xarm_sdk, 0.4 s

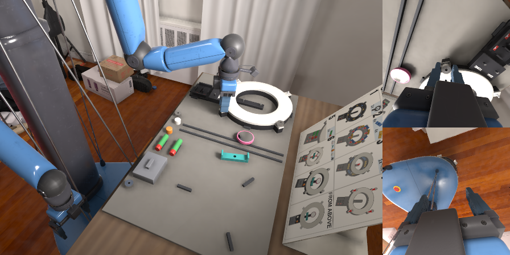R 136 -214 554, 0 0 -100, 0 -100 0, 94. L 433 298 816, 0 0 -100, -46 89 0, 28. Base. Camera 658 -408 1393, -32 65 -69, 88 47 3
right.set_servo_cartesian([136.0, -213.7, 553.6, 180.0, 0.0, 0.0])
right.set_gripper_position(850)
left.set_servo_cartesian([433.0, 298.4, 816.1, -180.0, 0.0, -152.9])
left.set_gripper_position(255)
base.move(0.0, 0.0, 0.0)

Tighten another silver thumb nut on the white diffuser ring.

right.set_servo_cartesian([136.2, -213.7, 553.5, 180.0, 0.0, 0.0])
left.set_servo_cartesian([432.7, 298.6, 816.5, -180.1, -0.1, -151.2])
left.set_gripper_position(301)
base.move(0.0, 0.1, 0.0)
